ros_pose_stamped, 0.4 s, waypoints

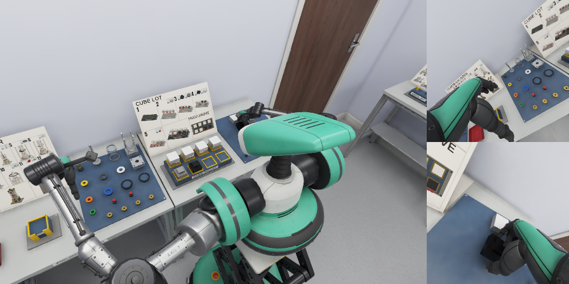R 603 -315 24, 0 0 -100, 99 -17 0, 39, tips 15 9 124, 15 84 125, 7 44 74, -10 40 66, -22 39 59. L 369 565 332, -1 0 -100, -100 1 1, 96, tips 15 12 123, 21 -106 124, 4 -106 125, -13 -107 122, -28 -104 102. Base. Camera -225 442 1017, 57 -39 -72, -51 -86 6
right_pose: {position: {x: 0.6027, y: -0.3145, z: 0.0236}, orientation: {x: -0.765, y: -0.644, z: 0.002, w: 0.001}}
right_gripper: {position: 0.0394}
right_thumb: {thumb_x: 0.0149, thumb_y: 0.0093, thumb_z: 0.1244}
right_index: {index_x: 0.0151, index_y: 0.0836, index_z: 0.1253}
right_middle: {middle_x: 0.0066, middle_y: 0.0438, middle_z: 0.0743}
right_ring: {ring_x: -0.0099, ring_y: 0.0405, ring_z: 0.0662}
right_little: {little_x: -0.0216, little_y: 0.0393, little_z: 0.0594}
left_pose: {position: {x: 0.3692, y: 0.5652, z: 0.3323}, orientation: {x: 0.705, y: -0.709, z: -0.003, w: 0.002}}
left_gripper: {position: 0.0960}
left_thumb: {thumb_x: 0.0151, thumb_y: 0.0120, thumb_z: 0.1231}
left_index: {index_x: 0.0211, index_y: -0.1057, index_z: 0.1242}
left_middle: {middle_x: 0.0040, middle_y: -0.1062, middle_z: 0.1253}
left_ring: {ring_x: -0.0125, ring_y: -0.1069, ring_z: 0.1215}
left_little: {little_x: -0.0281, little_y: -0.1044, little_z: 0.1022}
base: {forward: 0.0000, left: 0.0000, turn_left: 0.000}

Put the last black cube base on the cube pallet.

right_pose: {position: {x: 0.6027, y: -0.3145, z: 0.0243}, orientation: {x: -0.765, y: -0.644, z: 0.001, w: 0.001}}
right_gripper: {position: 0.0150}
right_thumb: {thumb_x: 0.0149, thumb_y: 0.0203, thumb_z: 0.1244}
right_index: {index_x: 0.0151, index_y: 0.0726, index_z: 0.1253}
right_middle: {middle_x: 0.0066, middle_y: 0.0438, middle_z: 0.0737}
right_ring: {ring_x: -0.0099, ring_y: 0.0403, ring_z: 0.0659}
right_little: {little_x: -0.0214, little_y: 0.0393, little_z: 0.0595}
left_pose: {position: {x: 0.3692, y: 0.5652, z: 0.3322}, orientation: {x: 0.705, y: -0.709, z: -0.003, w: 0.002}}
